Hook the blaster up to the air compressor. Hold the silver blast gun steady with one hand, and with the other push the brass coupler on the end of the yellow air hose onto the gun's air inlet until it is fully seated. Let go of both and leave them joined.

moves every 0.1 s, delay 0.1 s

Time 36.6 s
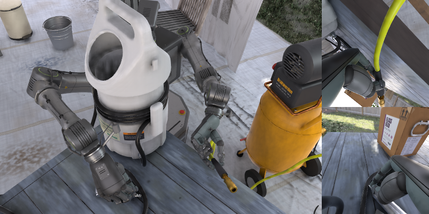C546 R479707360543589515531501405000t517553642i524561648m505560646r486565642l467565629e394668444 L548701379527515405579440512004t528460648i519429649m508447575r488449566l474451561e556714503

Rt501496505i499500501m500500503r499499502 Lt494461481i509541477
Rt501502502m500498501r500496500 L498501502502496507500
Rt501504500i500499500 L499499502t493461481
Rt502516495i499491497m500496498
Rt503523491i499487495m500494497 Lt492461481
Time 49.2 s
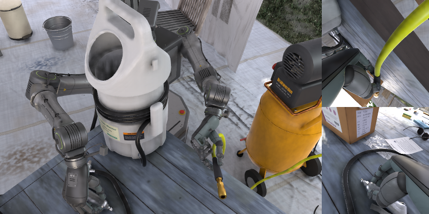C546 R452714350534594508474517405020t520536647i525575649m504572649r485568644l467573630e392671443 L548702379531522407585449516005t514461648i519429649m508447575r488449566l474451561e556713503

Rt498531488i499481493m501491496r500498499
Rt499513497i500493498m500497499r500499500 Lt509460482
Rt501500500i500501500m499500500r500501500
Rt500499500m500501500l500501500
R500499502i500501500m500501500r500501500l500502500
Ri500501500m500501500r500501500
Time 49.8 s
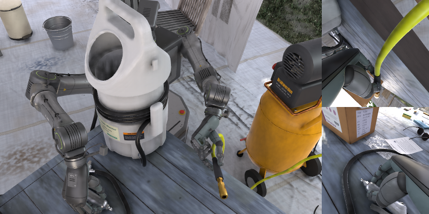C546 R452714350534594508474517405023t521534648i525577649m504573649r485569644l467573630e392671443 L548702379531522407585449516005t516461648i520429649m508447575r488449566l474451561e556713503

Rt499499500i500502500m500503500r500503500l500503500
Rt499494500i500506500m500507500r500509500l500508500
Rt498491500i500508500m501509500r500512500l500511500 Li508541478
Rt498493500i500506500r500512501l500510500
Rt498498500i500501500
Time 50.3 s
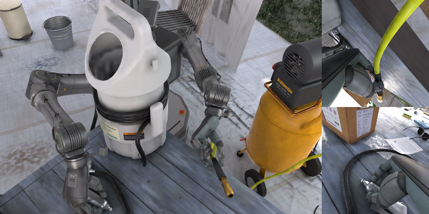C546 R452714350534594508474518405035t520529648i525583649m504580649r485577644l468582630e393671443 L548702379531522407585449516005t523462648i519430649m508447575r488449566l474451561e556713503

Rt499501500
Rm500501500r500501500 Lt498459481
R499500503498503503500
R498502504496507507500
R498503505495510510500
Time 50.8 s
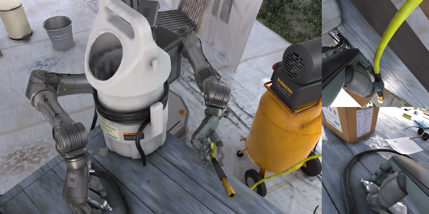C546 R452714350533594508474517405040t518527648i525584649m505584649r485585645l468587630e393671443 L548702379531522407585449516005t524461648i519430649m508447575r488449566l474451561e556713503

R498503505495512512500 Lt497459481i509541477
R498503505495513512500
R499503505494512512500
R499502504495509509500
Lt496459481
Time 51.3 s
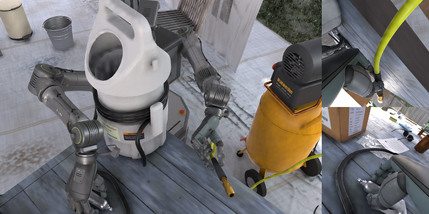C546 R451716351520598497458506410039t518527648i525584649m505584649r485585645l468587630e397665445 L548702379531522407585449516005t523461648i519430649m508447575r488449566l474451561e556713503

hold
hold
hold
Rt500501500i500498500m500500501r500499500
Rt500505500i500495500m500496501r500495500l500496500 Lt495460481
Ri500495500
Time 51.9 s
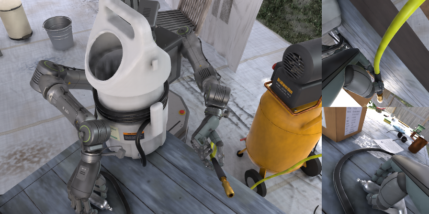C546 R451716351515599494454501411039t518527648i525584649m505584649r485585645l468587630e399663446 L548702379531522407585449516005t523461648i519430649m508447575r488449566l474451561e556713503

Rt500499500i500495500m500495500r500495500
Ri500495500m500495500r500495500l500495499
Ri500495500m500495500r500495500l500495500
Rt500499500i500494500m500495500r500495500l500495500
Ri500499500m500495500r500495500l500495500
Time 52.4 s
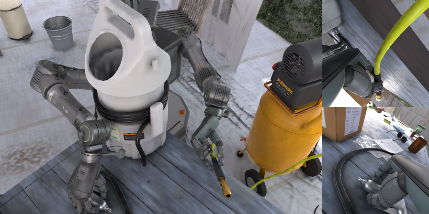C546 R450716351515599494453501411032t518527648i525576650m505577649r485576645l468580630e399663446 L548702379531522407585449516005t519461648i519430649m508447575r488449566l474451561e556713503

Rm500495500r500495500l500495500
Rm500495500r500495500l500495500
Rt500504500i500497499m499500500l500495500
Rt501519496i500489497m500497498r500497499
Rt503535489i499482493m500493496r500495498
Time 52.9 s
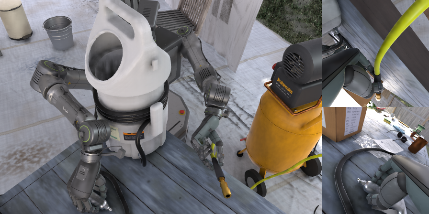C546 R450716351515599494454501411028t518527648i525574649m505572649r485570645l468573630e399663446 L548702379531522407585449516005t519461648i519430649m508447575r488449566l474451561e556713503

Rt505543483i499478491m501489495r501493497
hold
Rt504542483i499477491m500488495l500498500
Ri499476491
hold
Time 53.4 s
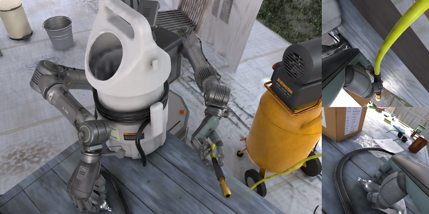C546 R450716351515599494454501411023t519531648i525572649m505572648r485570645l468570630e399663446 L548702379531522407585449516005t519461648i519430649m508447575r488449566l474451561e556713503

hold
hold
R503497501500498499500 L500498502499502496500
R506495501499496498500 L501496502497505492500
R511492500498494496500 L501495502496508486500
R514490500497492494500 L502493502495510483500
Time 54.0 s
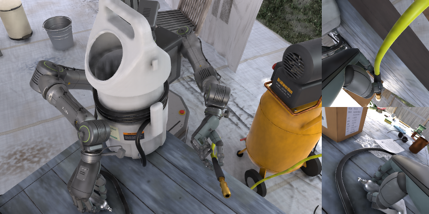C546 R451716351516599494455502411023t519531648i525572649m504571648r485569645l468569630e399663446 L548702379530520407583447515005t519461648i519429649m508447575r488449566l474451561e556714503

R516489500497490493500 L502492503494511480500
R517489500497489493500 L502491503494512479500
R518489500497488493500 L502492503494512478500
R518489501497488493500t502541484 L502491502494512478500
R518489502497488493500 L501492503494512478500
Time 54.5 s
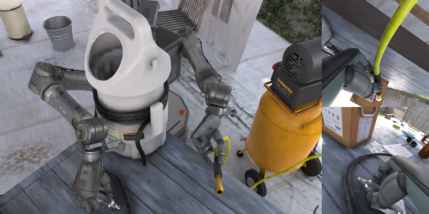C546 R458713350525597493467501406023t519531648i525572649m504571648r486569645l468569630e397664446 L548699379519507402569428508005t519461648i519429649m508447575r488449566l474451561e557715504

R517490503498488494500 L500492503494512478500
R517491503498488494500 L500492503495512478500
R517491504499488494500 L500492503495513478500
R517491505499488494500 L499492504494513479500
R517491506499488494500t501542483i498475490m501489496 L498493504494513479500
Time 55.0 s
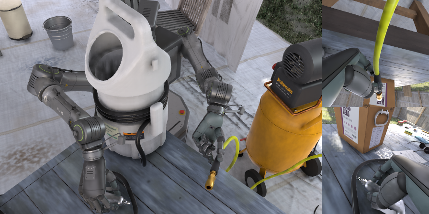C546 R466710350534594495482501402023t519531648i525572649m504571648r486569645l468569630e395666445 L548696379503496400546411505005t519461648i519429649m508447575r488449566l474451561e558715504

R517491507499487494500 L498493504494513479500
R516492508499487494500 L498493504494513478500
R516492509500487495500 L497493505494513478500
R516493510500487495500 L497494505494512478500t497460481i508542476
R516494512500487496500 L497494505495512478500
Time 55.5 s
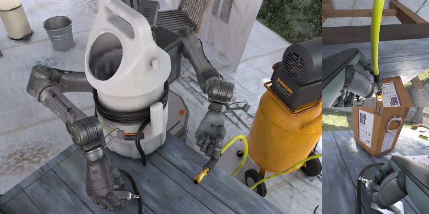C546 R473708352542591500499500400023t519531648i522573649m504571649r486568644l468569630e394667445 L546694380483490402520402506005t519461648i519429649m508447575r488449566l474451561e559716504

R516496513500487497500 L498495505495513478500
R516497514501486498500t500541483i501474489r500496498 L497495506495513478500
R517498515501486499500 L497495506494513479500
R517498516501486499500 L497496507494513479500
R516498517501486499500 L497496506494513479500
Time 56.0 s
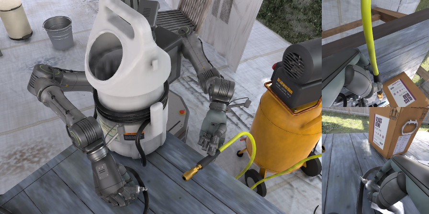C546 R479707357544589509517501401023t518531648i521573649m504571649r485568644l468569630e396665445 L544692381464491407493401512005t518461648i519429649m508447575r488449566l474451561e560717504

R515499518501487500500 L497497507495513478500
R515498519501487500500 L497497507495513478500
R514498520501487500500 L497497508495514478500
R512499519501487500500t500541483r500497499 L497498507495513479500
R510499517500489500500 L497498507495512481500
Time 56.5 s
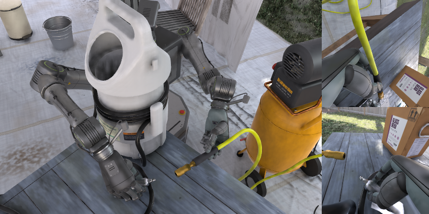C546 R486707363542589517534502406023t518531648i520573649m504571649r485568644l468569630e400662446 L542692384446498416468408522005t518461648i519429649m508447575r488449566l474451561e561717504

R508499514500491500500 L497498506496510485500t500460481
L498498505497506490500
hold
hold
L499498502
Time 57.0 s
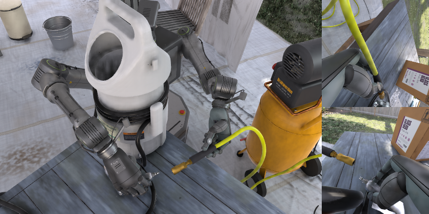C546 R489707368540589522545502410023t517531647i520573649m504571649r485568644l468569630e401661446 L541692385437505423455416531005t518461648i519429649m508447575r488449566l474451561e562718504

Rt500541484i503473489m502488495r501497499
hold
L500498502500501499500
hold
hold
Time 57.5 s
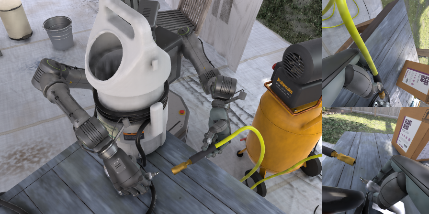C546 R489707368540589522545502411023t516531648i518572649m505571649r485568644l468569630e401661446 L541692385437505423455417531005t518461648i519429649m508447575r488449566l474451561e562718504

Ri505472488
hold
hold
Rt500541483i499475489m500489494r500497499
Ri498476490
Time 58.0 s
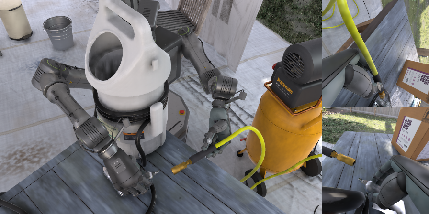C546 R489707368540589522544502410023t516531648i526572649m506571649r485569644l468569630e402661446 L541692385436506423455417531005t518461648i519429649m508447575r488449566l474451561e562717504

hold
hold
hold
Lt501460481i507542477
Rt502541484
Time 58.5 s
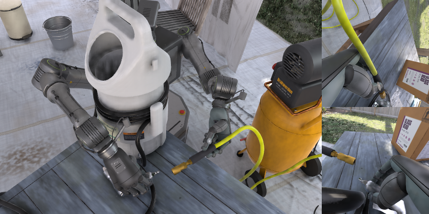C546 R489707368540589522544503410023t516531648i525572649m506571649r485569644l468569630e402661446 L541692385436506423455417531005t518461648i519429649m508447575r488449566l474451561e562717504

hold
hold
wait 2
R499497502500498500500 L497498503500502497500
R500497502499498500500 L494499505500504495500
R500497502499497500500 L490499507500507493500
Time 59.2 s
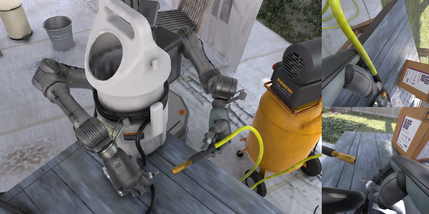C546 R489707368540589523545503411023t516531648i525572649m506571649r485569644l468569630e402661446 L540692386436506424454417532005t518460648i519429649m508447575r488449566l474451561e562717504

R500497502498496500500t503542484 L488500508500509491500
R500496502498495500500 L485501507500509491500
R500496501497495500500 L484501505500508492500
R500496501498495500500 L485502502500506494500
L488502501t502460481
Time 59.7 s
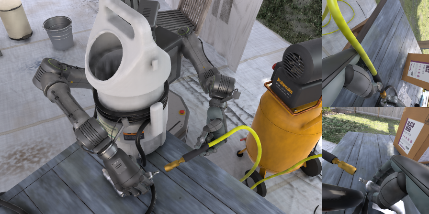C546 R489707367539589522549501413023t517531648i525572649m506571649r485569644l468569630e403660446 L535693388429513431450422537005t518460648i519429649m508447575r488449566l474451561e561716504

L493501500
L496499501
R500498503499499500500
hold
hold
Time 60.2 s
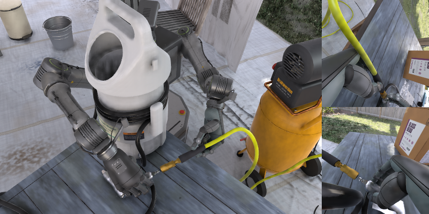C546 R489707367538590523551500414023t517531648i525572649m506571649r485569644l468569630e404660446 L532694387428515432449423537005t518460648i519429649m508447575r488449566l474451561e559716504

R499498502t504542483i498475489
hold
hold
Ri501474489m500489495
hold
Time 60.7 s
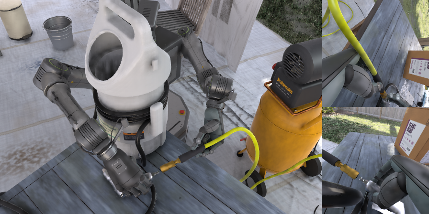C546 R489707367538590522551500414023t517531648i522573649m505571649r485568644l468569630e403660446 L532694387428515432449423537005t518460648i519429649m508447575r488449566l474451561e559716504

hold
hold
hold
hold
hold
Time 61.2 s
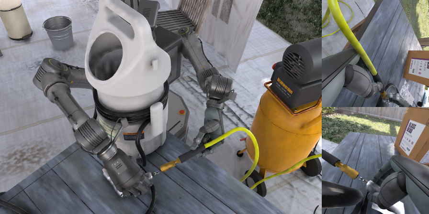C546 R489707367538590522551500414023t517531648i523573649m505571649r485568644l468569630e403660446 L532694387428515432449423537005t518460648i519429649m508447575r488449566l474451561e559716504

hold
L499500501
L498501500
Rr500499500 L498502499t503460481
L498502499
L498500500
